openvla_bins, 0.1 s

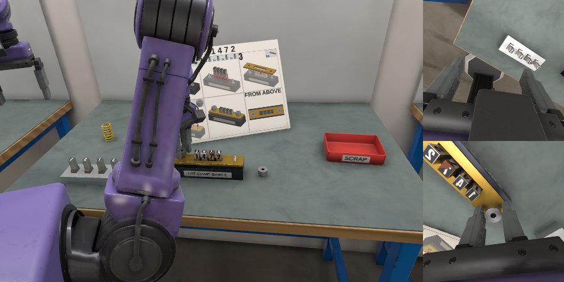R -81 25 834, 4 86 50, -62 42 -66, 29. L -459 -110 754, 6 85 52, 97 -17 19, 94. Camera 519, -5 -85 -52

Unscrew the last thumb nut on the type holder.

128 128 128 128 129 128 74 128 128 128 128 128 128 255
